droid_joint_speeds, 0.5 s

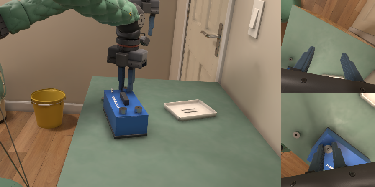R joints -37 134 41 120 118 -70 -8, 651 -257 83, 0 0 -100, 88 -48 0, 18. L joints 112 30 -89 100 -69 98 -6, 717 19 202, -1 0 -100, 98 20 -1, 60. Torso joints 455. Camera 598 -1126 416, 11 92 -38, 99 -9 7

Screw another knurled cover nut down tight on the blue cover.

[0.00, 0.00, 0.00, 0.00, 0.01, 0.01, 0.14, 1.00, 0.00, 0.00, 0.00, 0.00, 0.00, 0.00, 0.00, 0.45, -0.001]
